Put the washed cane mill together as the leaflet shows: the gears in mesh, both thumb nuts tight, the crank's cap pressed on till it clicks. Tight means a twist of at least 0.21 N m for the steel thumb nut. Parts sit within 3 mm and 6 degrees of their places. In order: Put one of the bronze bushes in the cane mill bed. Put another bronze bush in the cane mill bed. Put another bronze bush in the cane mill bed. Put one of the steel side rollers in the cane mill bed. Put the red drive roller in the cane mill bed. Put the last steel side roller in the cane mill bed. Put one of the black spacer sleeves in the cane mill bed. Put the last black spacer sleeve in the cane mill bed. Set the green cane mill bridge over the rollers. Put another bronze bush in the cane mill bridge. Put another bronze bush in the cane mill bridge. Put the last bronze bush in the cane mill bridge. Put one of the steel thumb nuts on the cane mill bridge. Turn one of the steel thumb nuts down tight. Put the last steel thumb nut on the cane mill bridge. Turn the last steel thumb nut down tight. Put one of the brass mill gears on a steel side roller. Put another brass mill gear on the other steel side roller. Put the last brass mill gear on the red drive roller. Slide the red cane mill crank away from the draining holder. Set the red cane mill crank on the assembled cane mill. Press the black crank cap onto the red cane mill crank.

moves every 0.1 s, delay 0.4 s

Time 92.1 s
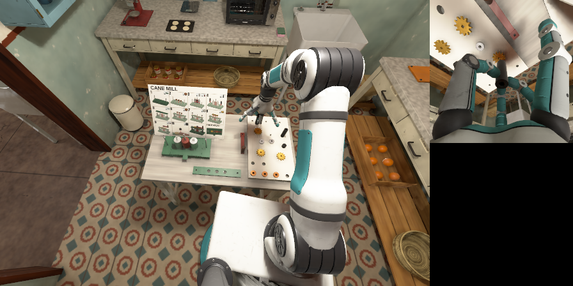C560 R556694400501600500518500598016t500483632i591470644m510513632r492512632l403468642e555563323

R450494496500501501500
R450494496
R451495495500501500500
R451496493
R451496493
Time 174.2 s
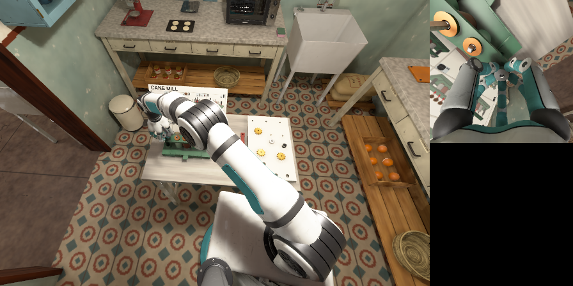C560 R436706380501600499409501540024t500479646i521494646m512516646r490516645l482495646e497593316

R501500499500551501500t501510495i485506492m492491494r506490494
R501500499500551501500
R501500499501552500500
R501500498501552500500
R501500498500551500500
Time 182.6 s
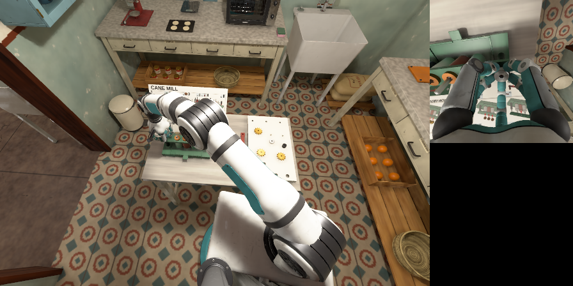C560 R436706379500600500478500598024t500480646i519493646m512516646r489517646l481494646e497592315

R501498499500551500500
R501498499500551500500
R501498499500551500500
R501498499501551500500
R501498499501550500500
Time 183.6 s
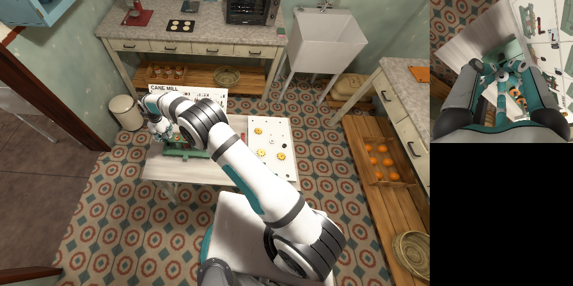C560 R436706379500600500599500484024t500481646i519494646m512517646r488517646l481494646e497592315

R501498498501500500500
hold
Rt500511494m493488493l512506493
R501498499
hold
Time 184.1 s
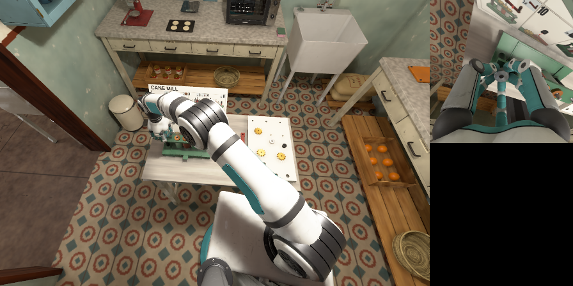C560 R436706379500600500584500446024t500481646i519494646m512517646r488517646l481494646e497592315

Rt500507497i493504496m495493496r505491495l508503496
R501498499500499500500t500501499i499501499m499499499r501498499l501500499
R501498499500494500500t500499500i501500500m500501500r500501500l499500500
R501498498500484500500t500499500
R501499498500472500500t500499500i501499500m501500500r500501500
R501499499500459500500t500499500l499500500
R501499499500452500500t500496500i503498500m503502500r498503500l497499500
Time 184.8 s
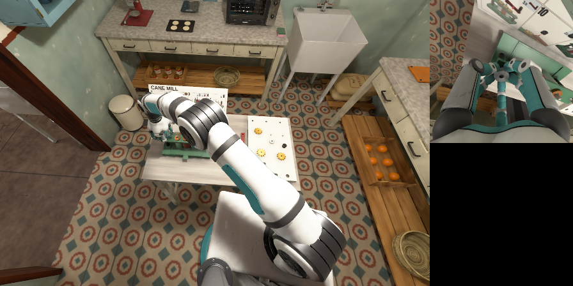C560 R436706379500600500588500452028t500479646i520494646m512519646r487518647l479493647e497592315

R501499499500450500500r498503499l496499499
R501499498500449500500t500498500i502500500m501502500
R501498498500449500500t500499500i501500500r499501500l499499500
R501498499500449500500t500499500i501500500
R501499499500449500500
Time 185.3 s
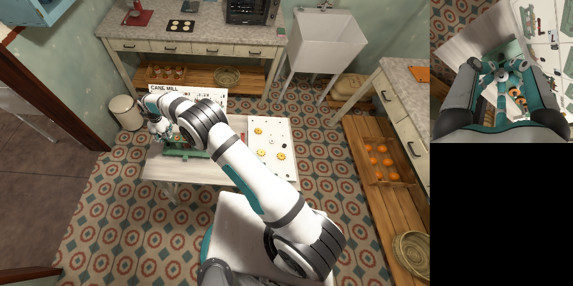C560 R436706379500600500597500524033t500476646i523492646m514520646r486520647l477493646e497592315

R501499499499449500500m501500500
R501498498499450500500
R501498498500450501500
R501499499500449501500l499500500
R501499499500449500500
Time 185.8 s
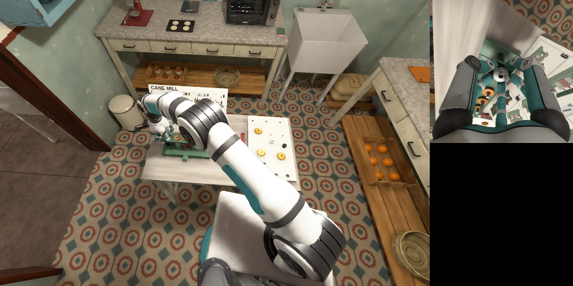C560 R436706379500600500525500597036t500474647i524492646m515521646r485522647l476492646e497592315

R501499499500449500500
R501498498500449500500
R501498498500449500500
R501499499500449500500
R501499499500450500500
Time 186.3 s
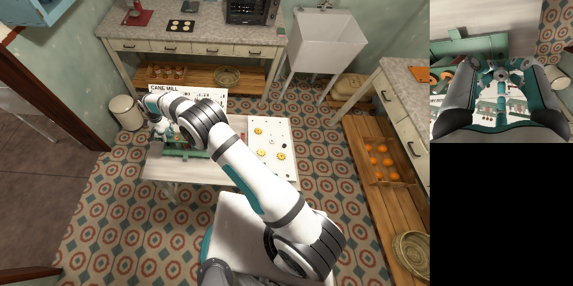C560 R436706379500600500441500581036t500474647i524492646m515521646r485521647l475492646e497592315

R501499499501450500500
R501498498501449500500
R501498498500449500500
R501499499500449500500
R501499499500449500500
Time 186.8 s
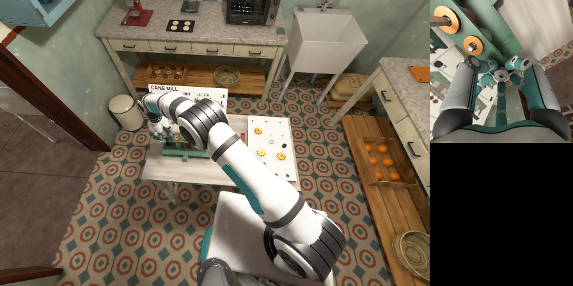C560 R436706379500600500400500496036t500474647i524492646m515521646r485521647l475492646e497592315

R501498499500449500500
R501498498500450500500
R501499498500450500500
R501499499500449500500
R501499499500449500500
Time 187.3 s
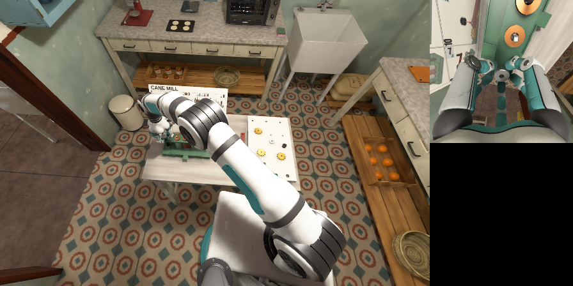C560 R436706379500600500449500414036t500474647i524492646m515521646r485521647l475492646e497592315

R501498499500452500500
R501498498500469500500
hold
R501499499
hold
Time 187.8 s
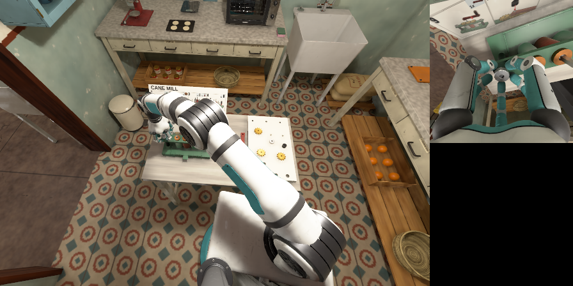C560 R436706379501600500541500409036t500474647i524492646m515521646r485521647l475492646e497592315

Rt500501500i499500500m499499500r501499500l501500500
Rt500505500i496501500m497496500r503496500l504501500
hold
Rt500505500i496502500m497496500r503495500l504502500
Rt500505500i496502500m497496500r503495500l504502500
Rt500500499i496502500m499500500r500499500l504502500
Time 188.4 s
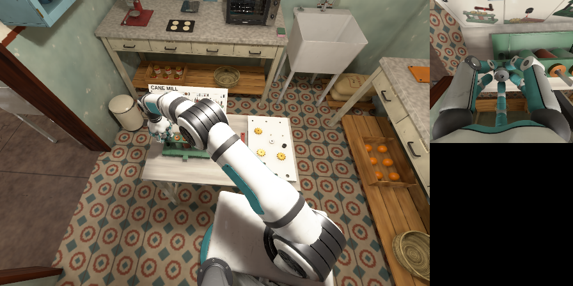C560 R436706379501600500549500413031t500477647i522492646m514519647r486520647l477492646e497592315

R501499498500501501500t500501500i499500500m498498499r502497499l501500500
R501499498500511501500t500505498i494502497m495493496r505493496l506502497
R501499499500523500500t500510496i488504493m492488493r509488493l511503494
R501499499500536500500t500512494i485506491m490486491r510485491l515505492
R500499499500546500500
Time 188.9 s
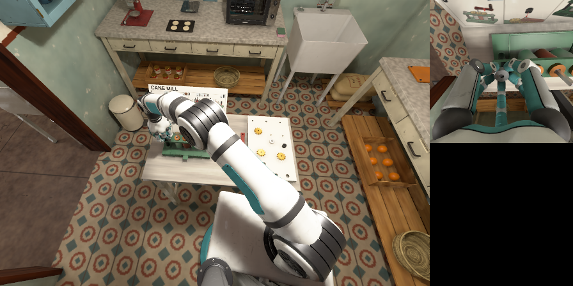C560 R436706379500600500546500411027t500479647i520493647m513517647r487518648l480493647e497592315

R501499499500549500500l513504493
R501498498500550500500
R500498498500551500500
R500499499500551500500
R500499499500551500500
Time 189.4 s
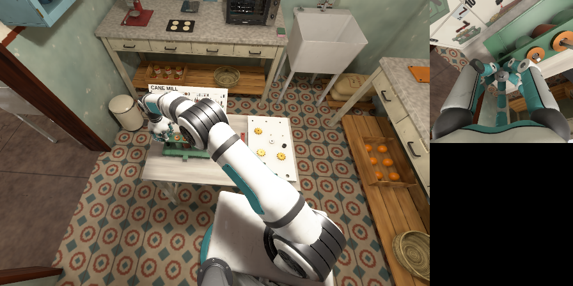C560 R436706379500600500480500402024t500481647i519493646m513516647r489517647l481494646e497592315

R500498499500551500500
R500498499500550500500
R500499499501550500500i486508492m490488492r508485491
R500499499501551500500
R500498499500551500500
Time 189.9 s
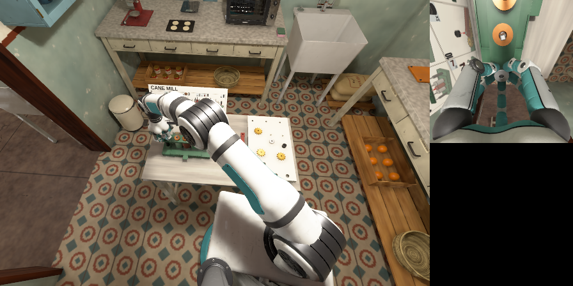C560 R436706379500600500404500472024t500481647i519493646m513516647r489517647l481494646e497592315

R500498499500550500500
R500499499500550500500
R500498499500551500500
R501498499500551500500
R501499499501551501500
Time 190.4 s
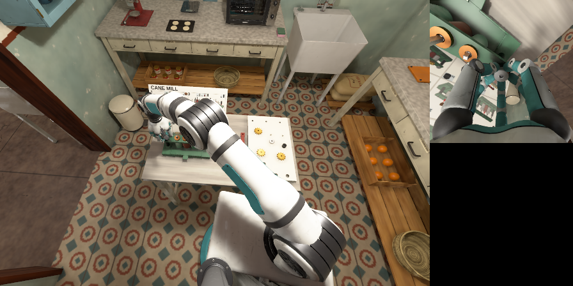C560 R436706379500600500417500556024t500480647i519493646m512516646r488516647l481493646e497592315

R501498499501551501500
R501498499500550500500
R501499499500550500500
R501498499500551500500
R501498499500551500500
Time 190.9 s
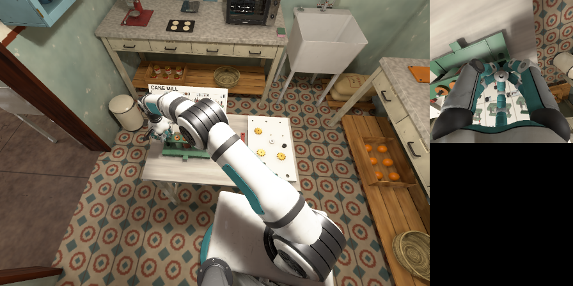C560 R436706379500600500510500600024t500480647i519494646m512516646r488516647l481493646e497591315

R501499499500551500500m492487492l513506493
R501499499501551500500
R501498499501550500500
R501498499500550500500
R501499499500551500500
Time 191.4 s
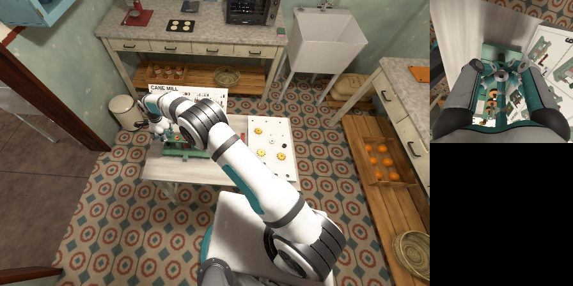C560 R436707379500600500588500547024t500480647i519494646m512516646r488516647l481493646e497592315

R501499499501552500500
R501498499501542500500
R501498499500521500500
hold
hold
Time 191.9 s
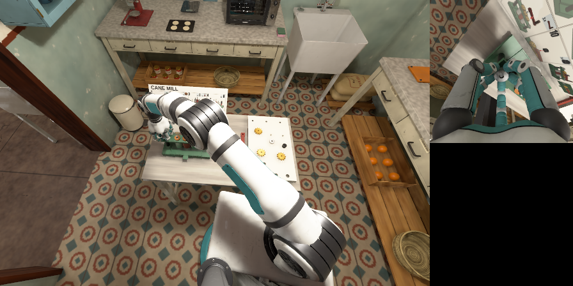C560 R436707379500600500593500462024t500481647i519494646m512516646r488517647l481494646e497592315

Rt500509495i489505494m493490494r507488493l510504494
R501499499500496500500t500504498i496502498m497496498r503495498l504502498
R501499498500486500500t500499500i501500500m501500500r500501500l499500500
R501498498500476500500m501500500
R501499498500463500500t500499500m501500500r500501500
R501499499500453501500t500499500i501500500l499500500
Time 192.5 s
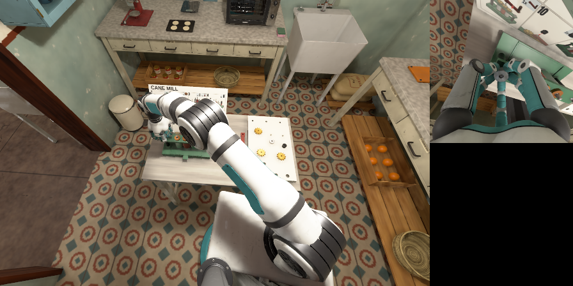C560 R436707379500600500584500446025t500481647i519494646m512516647r488517647l481494646e497592315

R501499499500450501500t500497500i502499500m502502500r499502500l498500500
R501499499500450500500t500495500i505498500m503503499r497504499l495499500
R501499498500449500500i503499500
R501498498500449500500t500498500m501502500r498502499l497499500
R501498499500449500500i501500500l499500500
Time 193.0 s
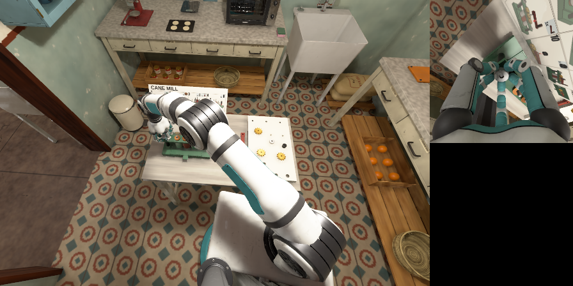C560 R436707379500600500600500509029t500478647i521493647m513518647r486518648l479493647e497592315

R501499499500449500500l501500500
R501499499500449500500
R501498498500449500500r501500500
R501498498500450501500
R501499499500450500500
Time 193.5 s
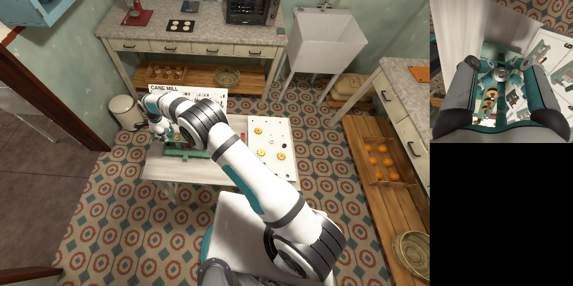C560 R436707379500600500548500588037t500474647i524492647m515521647r484522646l474492647e497592315

R501499499500449500500
R501499498500449500500
R501498499500449500500
R501498499500449500500
R501499499500450500500
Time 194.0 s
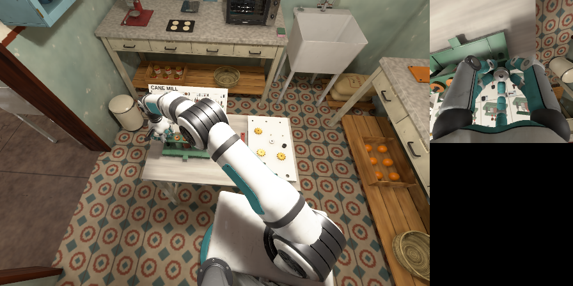C560 R436707379500600500454500589037t500474647i525492647m515521647r485522646l475492647e497592315

R501499498500450500500
R501499498500449500500
R501498499500449500500
R501498499500449500500
R501499499500449500500
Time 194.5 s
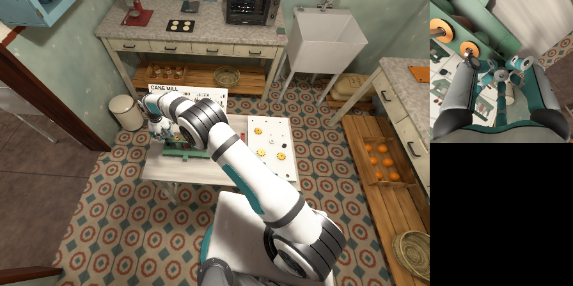C560 R436707379500600500401500512037t500474647i525492647m515521647r485522646l475492647e497592315

R501499498500449500500
R501499498500449500500
R501498499500450501500
R501498499500450501500
R501499499501449500500
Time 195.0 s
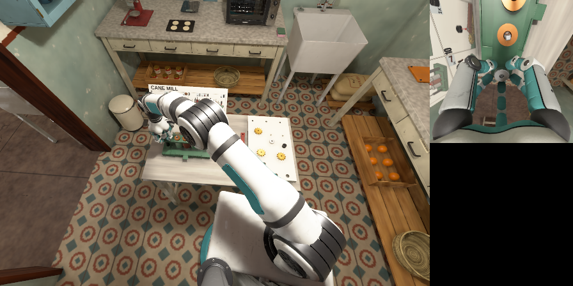C560 R436707379500600500436500424037t500474647i525492647m515521647r485522646l475492647e497592315

R501499498501449500500
R500498498500463500500
R501498499500484500500
R501499499
hold
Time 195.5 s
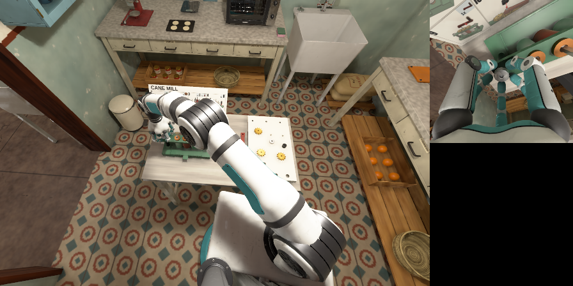C560 R436707379500600500528500404037t500474647i525492647m515521647r485522646l475492647e497592315

hold
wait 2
R501498498
hold
hold
Rt500501500m500499500r499500500
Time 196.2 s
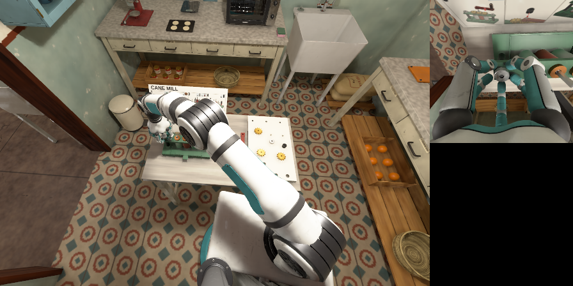C560 R436707379500600500550500413037t500474647i525492647m515521647r485522646l475492647e497592315

Rt500505500i496501500m498497500r502497500l503501500
Rt500506500i495501500m497496500r502496500l505502500
Rt500506500m497496500
Rt500506500i495502500m497495500r503496500l505502500
Rt500501499i495502500m499499499r503496500l505502500
Rt500502499i499500500m498498499r500499500l501500500
R501499498500508500500t500507496i493502496m495493495r504495496l506502496
